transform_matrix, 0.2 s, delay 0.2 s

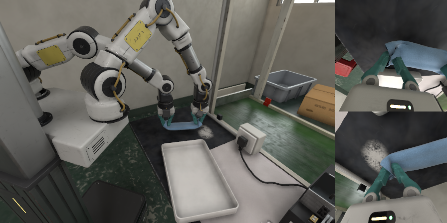R 330 -448 65, 0 0 -100, -38 92 0, 3. L 271 -309 63, -2 -3 -100, 38 -92 2, 4. Camera -322 -505 522, 81 26 -53, 31 -95 0
right matrix: -0.923 -0.384 0.002 0.330 -0.384 0.923 0.003 -0.448 -0.003 0.001 -1.000 0.065; gripper: 0.003
left matrix: 0.923 0.384 -0.018 0.271 0.384 -0.923 -0.029 -0.309 -0.028 0.020 -0.999 0.063; gripper: 0.004

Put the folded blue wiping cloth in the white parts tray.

right matrix: -0.991 -0.131 -0.004 0.267 -0.131 0.991 -0.002 -0.468 0.004 -0.001 -1.000 0.081; gripper: 0.001
left matrix: 0.987 0.137 -0.085 0.247 0.125 -0.983 -0.134 -0.320 -0.102 0.122 -0.987 0.080; gripper: 0.006
